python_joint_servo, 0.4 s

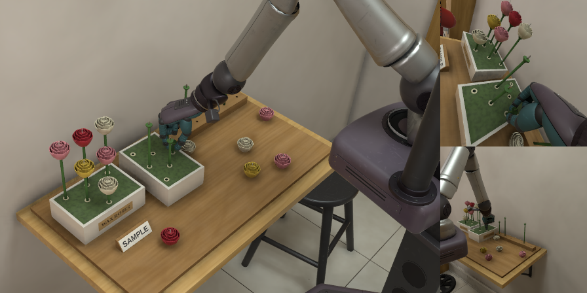R joints -38 50 -5 105 -40 -18 29, 471 339 875, 3 2 -100, 64 77 4, 0, tips 16 36 124, 16 56 126, 6 45 66, -10 42 59, -21 40 53. Torso joints 758. Base. Camera -476 985 1848, 58 -49 -65, -59 -80 7
arm.servo_j([-0.671, 0.878, -0.083, 1.835, -0.698, -0.318, 0.510])
arm.gripper.move(0.000)
arm.move_thumb(0.016, 0.036, 0.124)
arm.move_index(0.016, 0.056, 0.126)
arm.move_middle(0.006, 0.045, 0.066)
arm.move_ring(-0.010, 0.042, 0.059)
arm.move_little(-0.021, 0.040, 0.053)
torso.move(0.758)
base.move(0.000, 0.000, 0.000)

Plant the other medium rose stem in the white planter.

arm.servo_j([-0.674, 0.879, -0.085, 1.835, -0.695, -0.319, 0.509])
arm.gripper.move(0.015)
arm.move_thumb(0.016, 0.025, 0.124)
arm.move_index(0.015, 0.068, 0.126)
arm.move_middle(0.006, 0.043, 0.072)
arm.move_ring(-0.010, 0.043, 0.062)
arm.move_little(-0.021, 0.040, 0.055)
